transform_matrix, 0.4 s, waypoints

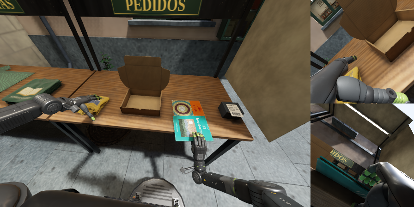R 415 -200 824, 99 11 -4, 4 1 100, 55, tips 15 12 125, 21 82 125, 4 82 126, -12 83 122, -28 84 109. L 441 447 976, 13 -2 -99, -98 17 -14, 96, tips 80 10 105, 25 -136 106, 4 -143 111, -22 -143 100, -36 -119 90. Base. Camera 72 11 1463, 69 8 -72, 11 -99 0
right matrix: -0.115 0.037 0.993 0.415 0.993 0.007 0.115 -0.200 -0.003 0.999 -0.038 0.824; gripper: 0.055; thumb: 0.015 0.012 0.125; index: 0.021 0.082 0.125; middle: 0.004 0.082 0.126; ring: -0.012 0.083 0.122; little: -0.028 0.084 0.109
left matrix: -0.174 -0.975 0.135 0.441 -0.985 0.172 -0.024 0.447 0.000 -0.137 -0.991 0.976; gripper: 0.096; thumb: 0.080 0.010 0.105; index: 0.025 -0.136 0.106; middle: 0.004 -0.143 0.111; ring: -0.022 -0.143 0.100; little: -0.036 -0.119 0.090
base: 0.000 0.000 0.000

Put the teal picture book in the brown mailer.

right matrix: -0.115 0.033 0.993 0.416 0.993 0.005 0.115 -0.200 -0.001 0.999 -0.034 0.824; gripper: 0.046; thumb: 0.015 0.016 0.125; index: 0.021 0.077 0.125; middle: 0.004 0.076 0.126; ring: -0.012 0.078 0.122; little: -0.028 0.079 0.109
left index: 0.025 -0.137 0.104; ring: -0.022 -0.145 0.097
